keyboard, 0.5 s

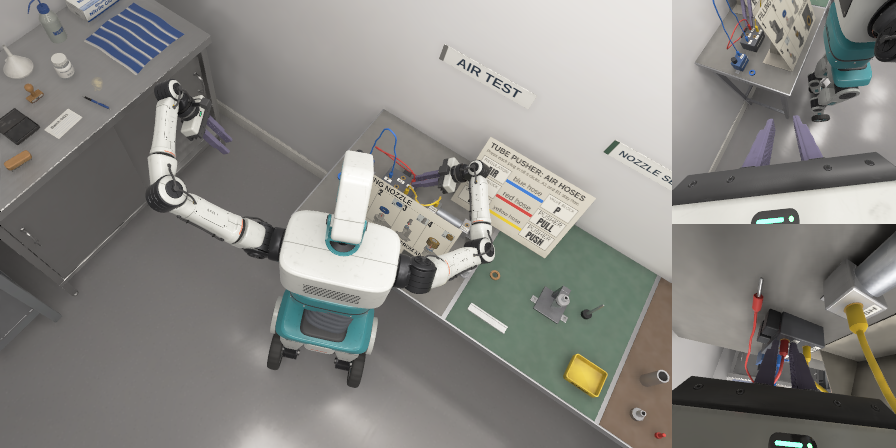R 444 1656 1001, -70 69 19, -27 0 -96, 20. L -244 1357 928, 51 86 -6, -11 0 -99, 35. Base. Camera 2592, 7 90 44, 100 -8 0

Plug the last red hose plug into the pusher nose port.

R> d27 r42 s7 z16
